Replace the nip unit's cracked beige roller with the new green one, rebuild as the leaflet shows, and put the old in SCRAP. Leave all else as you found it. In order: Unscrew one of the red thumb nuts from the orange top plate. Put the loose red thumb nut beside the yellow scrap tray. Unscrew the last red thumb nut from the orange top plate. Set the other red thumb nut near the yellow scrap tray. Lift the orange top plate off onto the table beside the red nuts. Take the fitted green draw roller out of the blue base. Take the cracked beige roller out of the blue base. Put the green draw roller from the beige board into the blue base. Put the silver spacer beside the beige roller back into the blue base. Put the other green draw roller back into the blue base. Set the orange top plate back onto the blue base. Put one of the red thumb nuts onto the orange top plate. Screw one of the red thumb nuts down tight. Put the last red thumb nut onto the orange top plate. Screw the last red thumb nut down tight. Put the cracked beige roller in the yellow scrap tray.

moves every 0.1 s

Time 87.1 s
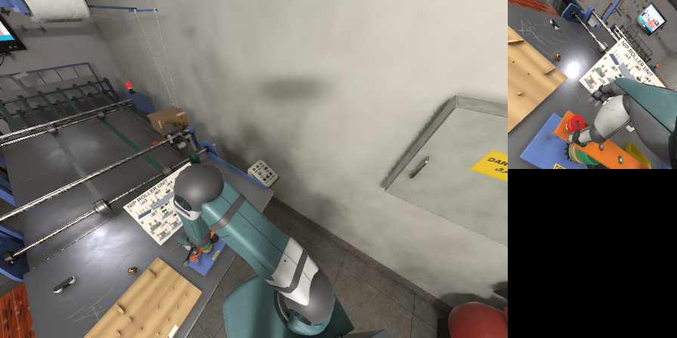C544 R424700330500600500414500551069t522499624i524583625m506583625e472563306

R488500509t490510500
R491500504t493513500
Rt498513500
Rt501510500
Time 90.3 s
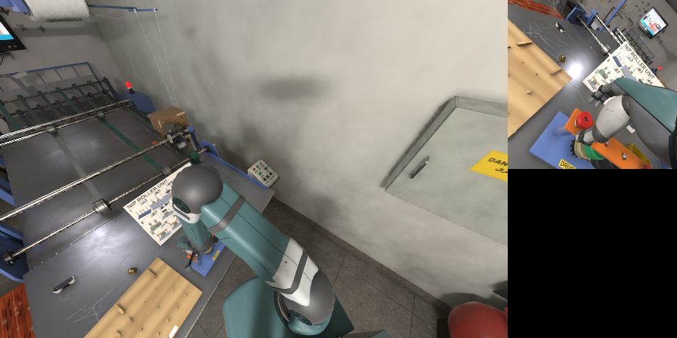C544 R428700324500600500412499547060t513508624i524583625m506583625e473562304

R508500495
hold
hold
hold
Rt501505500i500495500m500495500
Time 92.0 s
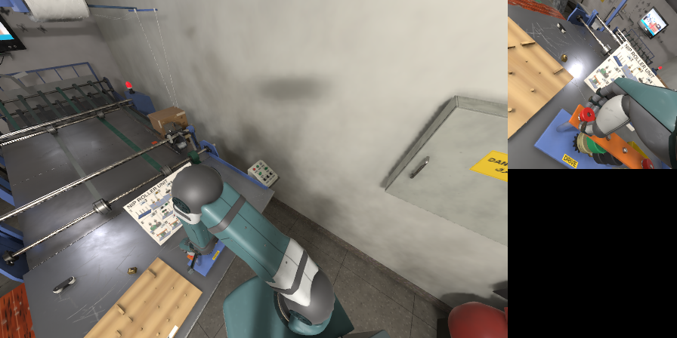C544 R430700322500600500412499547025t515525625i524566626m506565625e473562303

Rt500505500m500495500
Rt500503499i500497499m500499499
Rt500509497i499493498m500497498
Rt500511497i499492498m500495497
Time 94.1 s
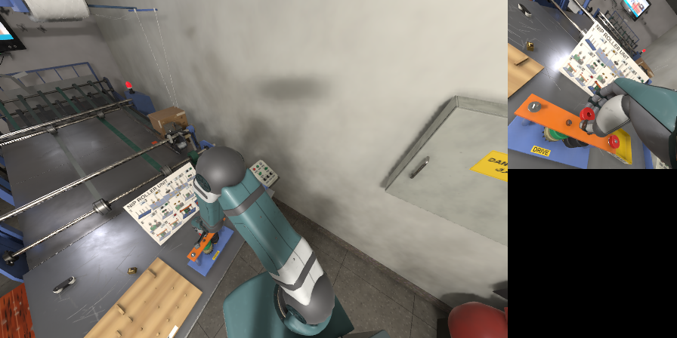C544 R438692343499600500423499563021t515527624i524564625m506562625e485556312

R534503550500513500500
R536502549501513500500
R538501547501513500500
R539505543500513500500
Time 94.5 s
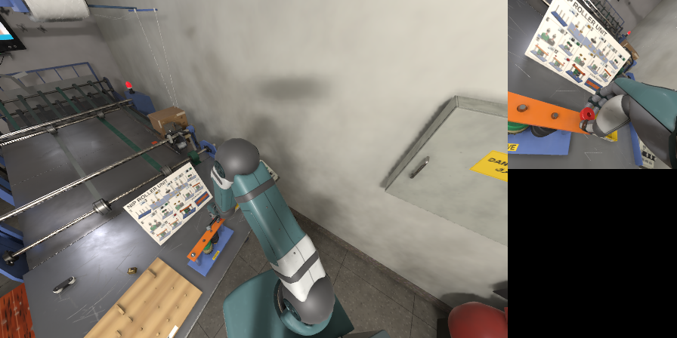C544 R453693365499600500438499579021t515527624i524564625m506562625e493558321

R539513539500512499500
R536525534500510499500
R530538527501508500500
R526547521501507500500
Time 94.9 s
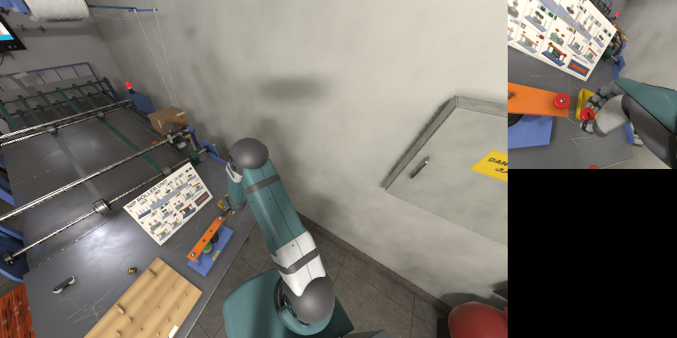C544 R466703379500600500451500587021t515527624i524564625m506562625e497566332

R525550518501506500500
R525550518501506500500
R524550517500506500500
R521548515500505500500
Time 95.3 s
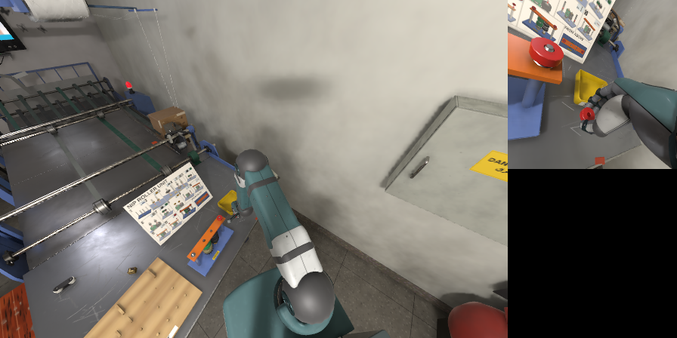C544 R474720385500600500458500591021t515527624i524564625m506562625e499584344

R516546512501504500500
R510536507
R505521503
R502510501
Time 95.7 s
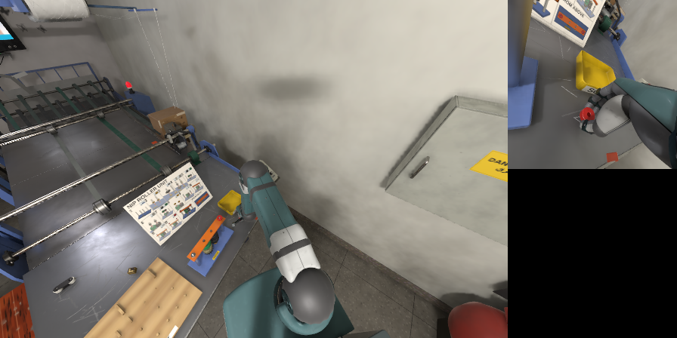C544 R480738390500600500462500592021t515527624i524564625m506562625e500598349

R501507499
R500505500
hold
R500501500
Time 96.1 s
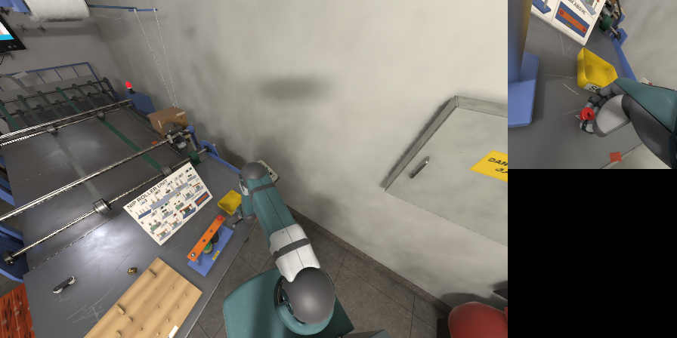C544 R480740390500600501462499592021t515527624i524564625m506562625e500601350

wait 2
Rt501508498i499495499m500497499
Rt500499500i500499500m500499500
Rt500498500i500502500m500502500
Rt500496500i500504500m500504500
Rt500491500i500512500m500513500
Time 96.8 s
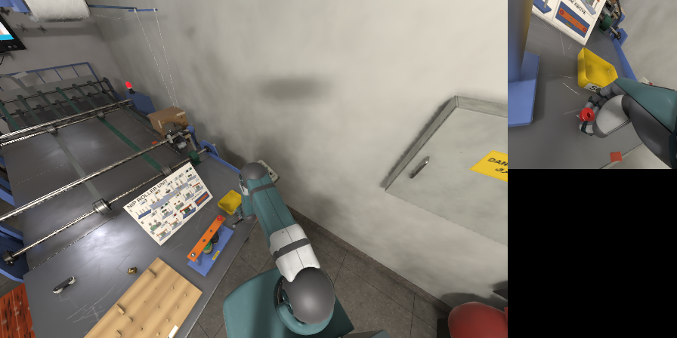C544 R480740390500600501462499592026t515525625i524566626m506564625e500601350

Rt500488500i500513500m500515500
Rt500492500m500511500
Rt500497500i500504500
hold
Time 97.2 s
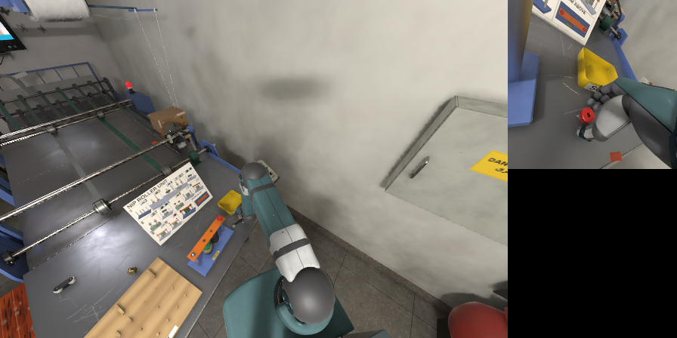C544 R480740390500600501462499592048t515515625i524578626m506578625e500601350

hold
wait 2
R500487500t500495500i500504500m500505500
R499474499
R493460498500499500500t500496500
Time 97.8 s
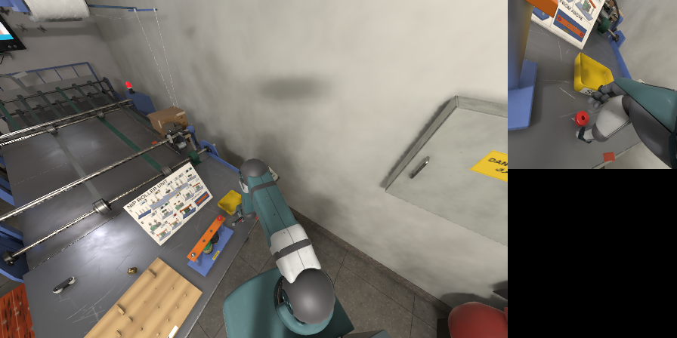C544 R480733389500600501462499592056t515511625i524582626m506582625e501596349

R485454495500497500500
R477450494500495500500
R472451492499494500500
R470452490499493500500
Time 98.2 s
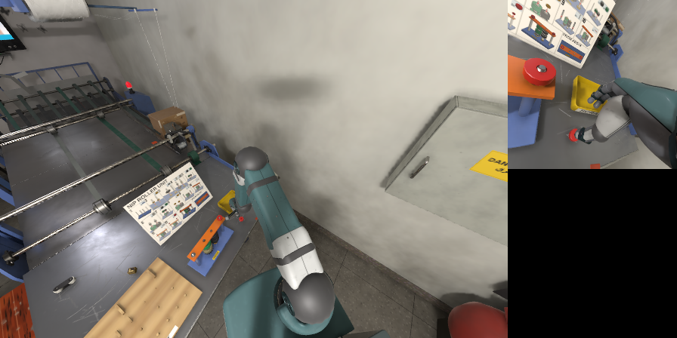C544 R470713387500600501455499589057t515511625i524582626m506583625e498578341

R470452489500493500500
R470452488500493500500
R470455488499493500500
R472465488499494500500
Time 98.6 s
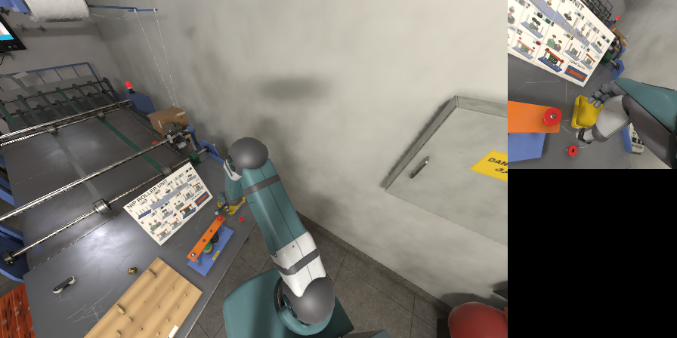C544 R459694382500600501447499585057t515511625i524582626m506583625e497563330

R475478490500495500500
R484494494500497500500
R493505498
R498508499
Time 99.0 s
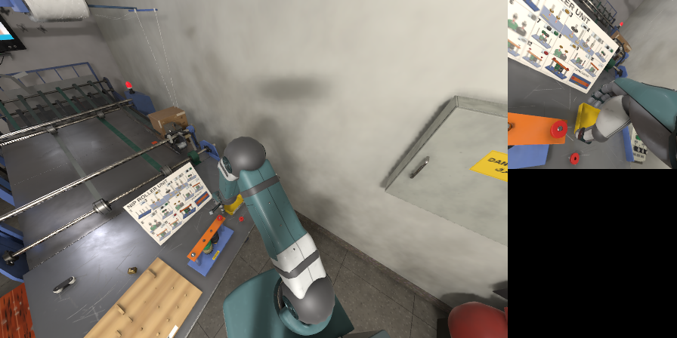C544 R454692380500600500444499583057t515511625i524582626m506583625e495560326

R499507500500500500500
R500504500
R500503500
hold
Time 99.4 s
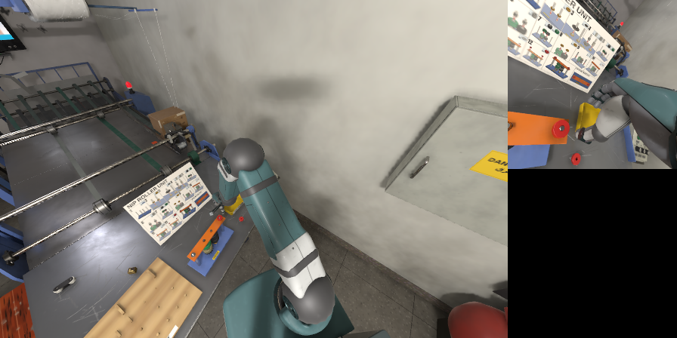C544 R453694380500600501443499582057t515511625i524582626m506583625e494562327

hold
hold
R499507500
R498514501
R499518502
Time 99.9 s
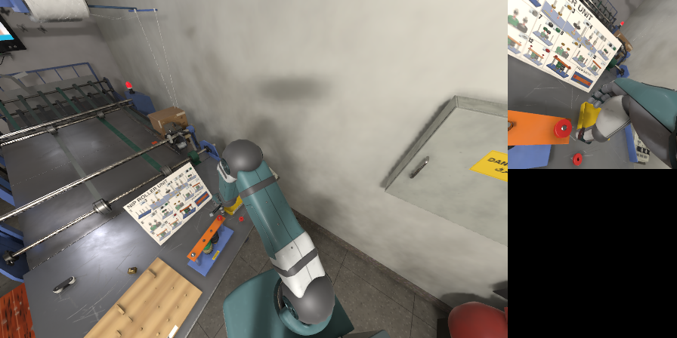C544 R453697380500600500443500582057t515511625i524582626m506583625e493564328

R499516502500500500500
R500511500
R500505499
R500501500
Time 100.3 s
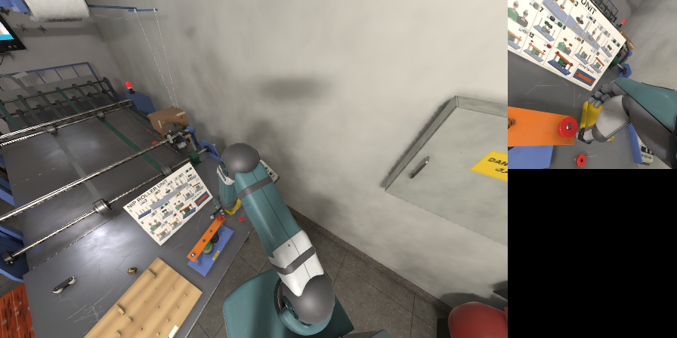C544 R453701380500600500443500582057t515511625i524582626m506583625e492568330

hold
hold
R490500502500498500500
R479500503500497500500
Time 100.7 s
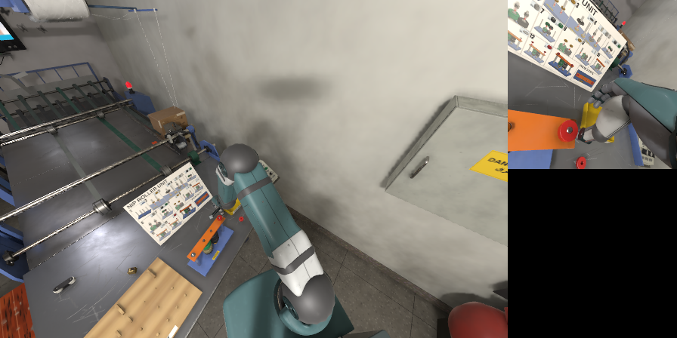C544 R450702381500600500442500581058t513510624i524582626m506583625e491568330

R476501497500496500500
R479501489500495500500
R490501481500496500500t507500500
R500500477500498500500t507497500
